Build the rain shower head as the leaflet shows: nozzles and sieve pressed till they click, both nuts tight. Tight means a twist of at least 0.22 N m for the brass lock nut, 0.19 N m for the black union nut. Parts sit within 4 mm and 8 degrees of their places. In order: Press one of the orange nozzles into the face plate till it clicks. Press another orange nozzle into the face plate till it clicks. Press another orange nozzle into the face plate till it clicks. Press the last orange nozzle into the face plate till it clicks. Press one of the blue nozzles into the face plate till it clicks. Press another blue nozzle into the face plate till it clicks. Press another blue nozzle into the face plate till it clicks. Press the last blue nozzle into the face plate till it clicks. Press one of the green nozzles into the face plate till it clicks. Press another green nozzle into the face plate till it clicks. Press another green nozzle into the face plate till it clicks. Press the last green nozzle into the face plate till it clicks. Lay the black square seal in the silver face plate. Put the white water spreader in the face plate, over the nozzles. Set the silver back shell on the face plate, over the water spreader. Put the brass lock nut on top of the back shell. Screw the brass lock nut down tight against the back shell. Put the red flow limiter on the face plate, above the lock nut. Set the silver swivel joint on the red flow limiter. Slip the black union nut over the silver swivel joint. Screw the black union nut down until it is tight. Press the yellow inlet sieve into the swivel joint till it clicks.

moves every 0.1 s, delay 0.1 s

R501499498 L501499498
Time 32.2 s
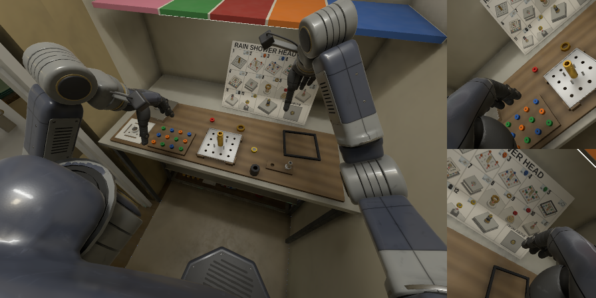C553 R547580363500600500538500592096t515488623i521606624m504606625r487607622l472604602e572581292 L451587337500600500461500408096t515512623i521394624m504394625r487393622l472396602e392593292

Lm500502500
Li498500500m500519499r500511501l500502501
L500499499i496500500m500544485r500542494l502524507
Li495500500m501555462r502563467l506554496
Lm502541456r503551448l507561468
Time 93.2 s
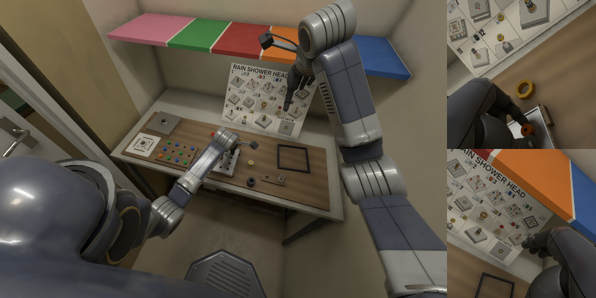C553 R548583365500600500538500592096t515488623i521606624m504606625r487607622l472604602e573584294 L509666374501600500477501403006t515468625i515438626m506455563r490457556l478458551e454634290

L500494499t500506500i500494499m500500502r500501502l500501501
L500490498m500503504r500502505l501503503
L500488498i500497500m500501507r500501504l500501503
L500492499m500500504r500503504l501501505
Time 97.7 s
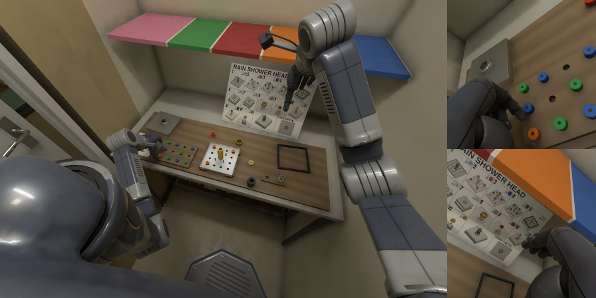C553 R548583365500600500538500592096t515488623i521606624m504606625r487607622l472604602e573584294 L424662369500600500486500401018t515477624i515430626m507457574r490460566l479461560e447636278

L502504499
L501503499
L500503498
L500503498
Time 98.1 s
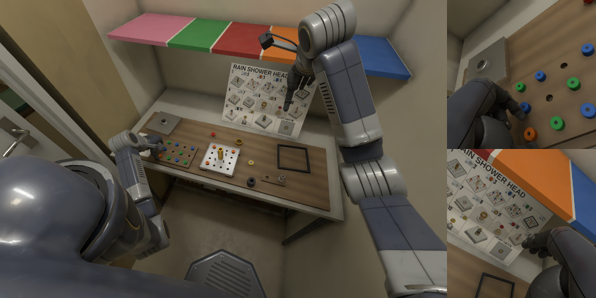C553 R548583365500600500538500592096t515488623i521606624m504606625r487607622l472604602e573584294 L424664369500600500486500401018t515477624i515430626m507457574r490460566l479461560e447636277

L500503499
L501502499
L501501499
L501501499
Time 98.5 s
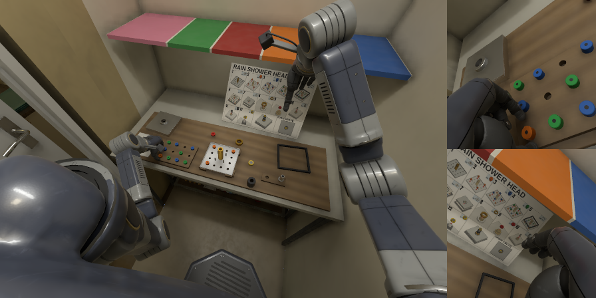C553 R548583365500600500538500592096t515488623i521606624m504606625r487607622l472604602e573584294 L424666369500600500486500401018t515477624i515430626m507457574r490460566l479461560e447636277

hold
L500500499
L500500499
L500501499
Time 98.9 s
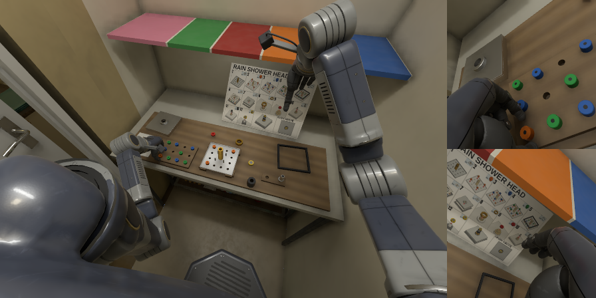C553 R548583365500600500538500592096t515488623i521606624m504606625r487607622l472604602e573584294 L424667369500600500486500401018t515477624i515430625m507457574r490460566l479461560e447636277

hold
L500499499
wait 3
L501499498
Li499499500
Lt500495500i500504500
L500499498i500505500
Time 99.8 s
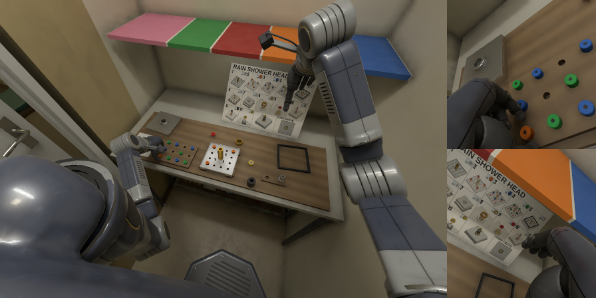C553 R548583365500600500538500592096t515488623i521606624m504606625r487607622l472604602e573584294 L424667369500600500486500401018t515477624i515430625m507457574r490460566l479461560e447636276

Lt500495500i500506500
L500499498t500495500i500506500
Li500506500
Lt500496500i501506500
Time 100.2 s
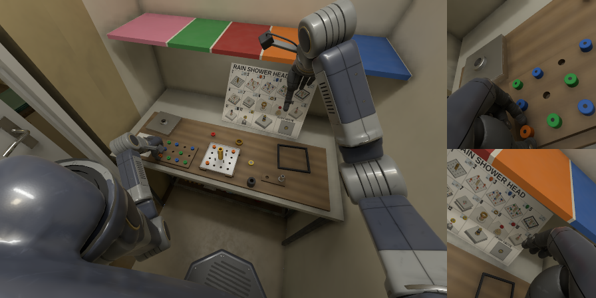C553 R548583365500600500538500592096t515488623i521606624m504606625r487607622l472604602e573584294 L424667369500600500486500401008t515470625i515436626m507457574r490460566l479461560e447637276

Lt500495500i501506500
Lt499499499i500502499
Lt500495498i501506498m500500499r500500499l500500499
Lt501491497i502510496m500500497r500500497l500500497
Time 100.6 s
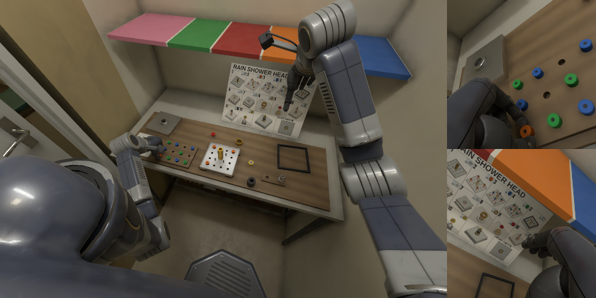C553 R548583365500600500538500592096t515488623i521606624m504606625r487607622l472604602e573584294 L424666369500600500486500401005t515469625i515440626m507457574r490460566l479461560e447637276

L500497498t501489497l501500497
L500495498i501510497m500500497r500500497
L500493498i501509497m500500497r500500497l501499497
L501490499m500500497
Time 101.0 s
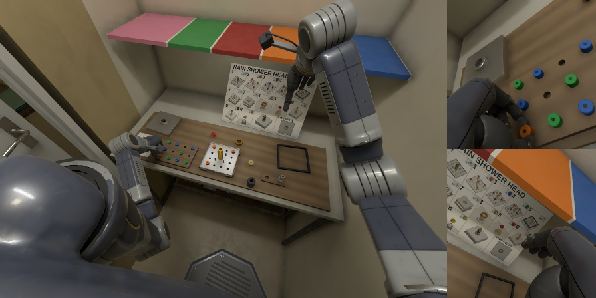C553 R548583365500600500538500592096t515488623i521606624m504606625r487607622l472604602e573584294 L424666369500600500486500401004t515468624i516441625m507457571r490460563l479461557e448636276

L503486498m500500497r500500497l500500498
L507484497m500500497r500500497l500500498
L518487495
L529491493t502490497m500500497r500499497l500499498
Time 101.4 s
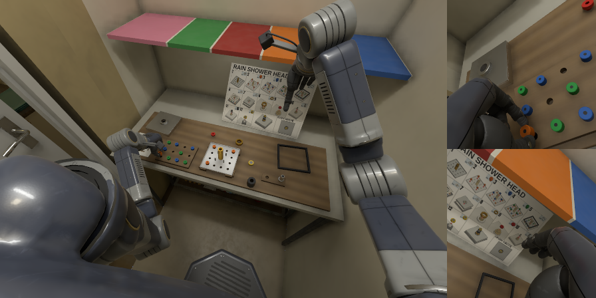C553 R548583365500600500538500592096t515488623i521606624m504606625r487607622l472604602e573584294 L426660368500600500486500401004t515468624i516441625m507456567r490460559l479460554e447636277

L535494493
L537496493
L538496492m500499498r499499499l500499499
L537496491
